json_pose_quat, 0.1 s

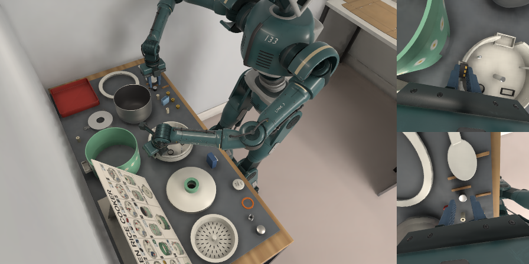R 408 -331 51, 0 0 -100, -100 0 0, 34. L 580 17 42, 7 -37 -93, -98 -17 0, 17. Base. Camera 812 654 1046, -35 -50 -79, -85 52 5
{"right": {"position": [0.408, -0.331, 0.051], "rotation": [0.001, -0.707, 0.708, 0.001], "gripper": 0.034}, "left": {"position": [0.580, 0.017, 0.042], "rotation": [0.124, 0.752, -0.631, 0.148], "gripper": 0.017}, "base": [0.000, 0.000, 0.000]}

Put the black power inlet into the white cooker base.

{"left": {"position": [0.579, 0.017, 0.044], "rotation": [0.123, 0.751, -0.632, 0.145], "gripper": 0.000}}
